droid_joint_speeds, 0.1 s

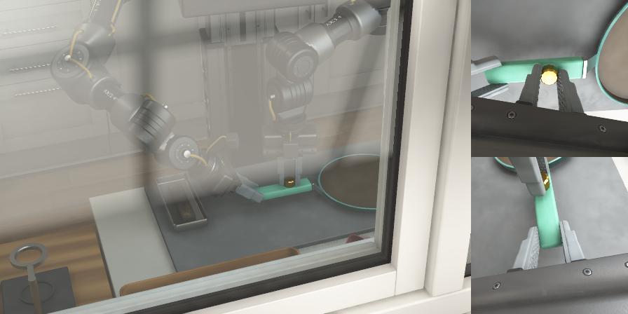R joints 54 29 -67 73 -62 14 26, 537 -90 61, -9 76 -64, 99 12 0, 29. L joints 80 -5 -99 66 -78 -5 -29, 526 -12 77, -1 0 -100, 18 98 0, 23. Torso joints 758. Camera 1884 -330 1003, -84 13 -53, 17 98 -4

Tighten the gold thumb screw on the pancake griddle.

[0.00, 0.00, 0.00, 0.01, 0.00, 0.00, 0.00, 1.00, 0.06, -0.05, -0.07, -0.01, -0.01, 0.05, -0.34, 0.82, 0.000]
